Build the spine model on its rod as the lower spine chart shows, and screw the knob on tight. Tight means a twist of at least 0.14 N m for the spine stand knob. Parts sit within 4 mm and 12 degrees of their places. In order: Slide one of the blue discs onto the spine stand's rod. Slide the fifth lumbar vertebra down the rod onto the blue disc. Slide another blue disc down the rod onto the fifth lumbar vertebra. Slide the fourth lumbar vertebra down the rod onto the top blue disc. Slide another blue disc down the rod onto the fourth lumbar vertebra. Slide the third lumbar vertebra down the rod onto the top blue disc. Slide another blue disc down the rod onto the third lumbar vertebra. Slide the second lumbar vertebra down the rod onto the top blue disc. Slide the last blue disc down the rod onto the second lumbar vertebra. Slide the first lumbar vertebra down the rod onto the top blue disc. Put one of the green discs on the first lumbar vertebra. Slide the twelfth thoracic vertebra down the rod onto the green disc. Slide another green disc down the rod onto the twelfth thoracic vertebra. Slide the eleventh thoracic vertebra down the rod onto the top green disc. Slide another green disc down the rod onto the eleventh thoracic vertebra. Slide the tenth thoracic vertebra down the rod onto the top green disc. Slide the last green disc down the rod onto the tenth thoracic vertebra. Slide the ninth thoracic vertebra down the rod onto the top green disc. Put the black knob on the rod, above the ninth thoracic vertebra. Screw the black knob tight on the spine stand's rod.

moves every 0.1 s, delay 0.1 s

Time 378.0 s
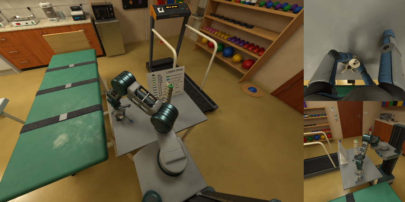C552 R430711368500600500459500409027t500479657i606500652m500525657r394500652e465587346 E478552

R500496500i498500501r500500499
R500490500i499500500r503500501
R500481500r505500503
R500472501i498500501r507500504
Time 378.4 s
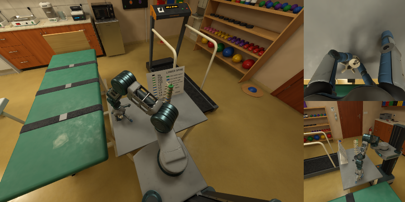C552 R430707368500600500459500409027t500479657i604500653m500525657r396500653e467584345 E478552

R501461500500502500500i496500502r506500503
R503453500500503499500i495500502r503500501
R504449500500505499500
R505449500500507500500i497500501r501500500
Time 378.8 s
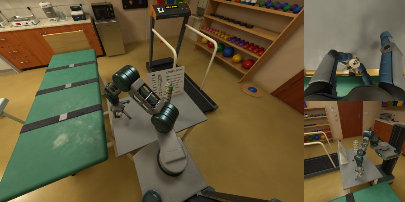C552 R430691369500600500456500410027t500479657i600500655m500525657r401500655e474572341 E478552

R506449500499508500500
R508448500499508499500
R509448501500508499500
R511449501500508499500
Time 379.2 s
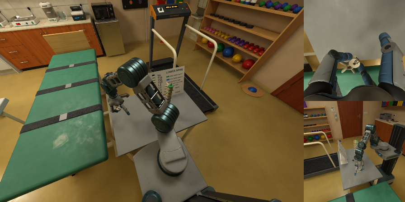C552 R433667368500600501445500417027t500479657i598500655m500525657r402500656e484562335 E478552

R514450501499509499500
R514451502499509500500e527488491
R516451503499508500500
R519451503500508499500
